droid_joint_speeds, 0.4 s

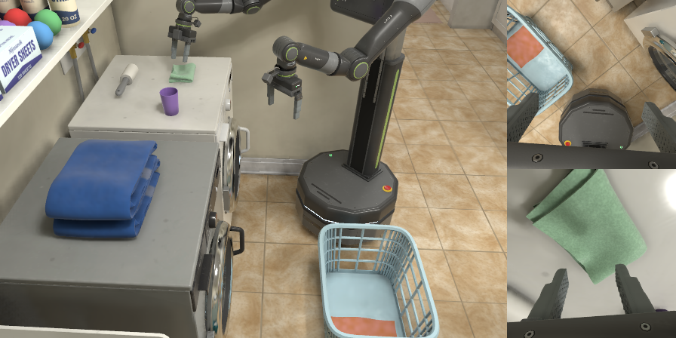R joints 29 46 62 51 -80 -31, 605 -536 937, 34 9 -94, -31 95 -2, 50. L joints 46 -8 72 -2 -116 15, 603 81 972, 0 0 -100, 0 -100 0, 110. Torso joints 804. Camera 1517 951 1751, -51 -57 -64, -74 67 0

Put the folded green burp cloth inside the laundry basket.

[-0.15, -0.05, 0.36, -0.28, 0.05, 0.93, 0.55, 0.00, 0.00, 0.00, 0.00, 0.00, 0.00, 0.00, 0.000]
